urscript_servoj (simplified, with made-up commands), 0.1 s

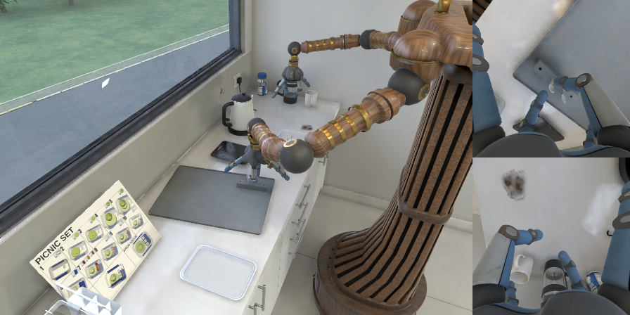R joints 66 77 -97 82 79 -81 49, 695 -538 168, -1 2 -100, 85 -53 -2, 53, tips 0 -37 179, 146 0 158, 0 36 179, -146 0 157. L joints 55 72 -110 104 68 -73 -24, 619 237 80, 1 -7 -100, -18 98 -7, 26, tips 0 23 179, 146 0 158, 0 -23 179, -146 0 158. Torso joints 503. Base. Camera 151 1445 1102, 35 -74 -57, -91 -42 -2
right: servoj([1.1593, 1.3494, -1.7007, 1.4274, 1.3864, -1.4152, 0.8558])
right: rq_move(186)
right: set_thumb([0.000, -0.037, 0.179])
right: set_index([0.146, 0.000, 0.158])
right: set_middle([0.000, 0.036, 0.179])
right: set_ring([-0.146, 0.000, 0.157])
left: servoj([0.9561, 1.2563, -1.9199, 1.8220, 1.1927, -1.2656, -0.4230])
left: rq_move(222)
left: set_thumb([0.000, 0.023, 0.179])
left: set_index([0.146, 0.000, 0.158])
left: set_middle([0.000, -0.023, 0.179])
left: set_ring([-0.146, 0.000, 0.158])
set_torso([0.503])
set_base([0.000, 0.000, 0.0000])

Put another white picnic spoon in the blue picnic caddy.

right: rq_move(185)
left: rq_move(232)
left: set_thumb([0.000, 0.017, 0.178])
left: set_middle([0.000, -0.019, 0.179])
